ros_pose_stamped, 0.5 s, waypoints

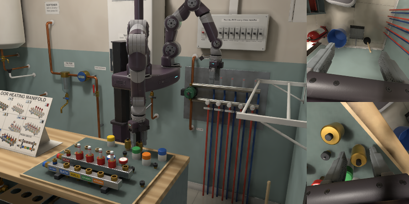R 149 -337 920, 0 0 -100, 46 89 0, 49. L 323 257 1154, 0 0 -100, 0 100 0, 94. Base. Camera 847 -1416 1505, -48 83 -28, 87 50 0
right_pose: {position: {x: 0.1489, y: -0.3368, z: 0.9197}, orientation: {x: 0.238, y: 0.971, z: -0.001, w: 0.001}}
right_gripper: {position: 0.0495}
left_pose: {position: {x: 0.3233, y: 0.2566, z: 1.1535}, orientation: {x: 0.000, y: -1.000, z: 0.000, w: 0.001}}
left_gripper: {position: 0.0940}
base: {forward: 0.0000, left: 0.0000, turn_left: 0.000}

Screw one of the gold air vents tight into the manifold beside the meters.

right_pose: {position: {x: 0.1492, y: -0.3367, z: 0.9206}, orientation: {x: 0.238, y: 0.971, z: -0.001, w: 0.001}}
right_gripper: {position: 0.0000}
left_pose: {position: {x: 0.3232, y: 0.2573, z: 1.1533}, orientation: {x: 0.000, y: -1.000, z: 0.000, w: 0.001}}
base: {forward: 0.0001, left: -0.0001, turn_left: 0.000}
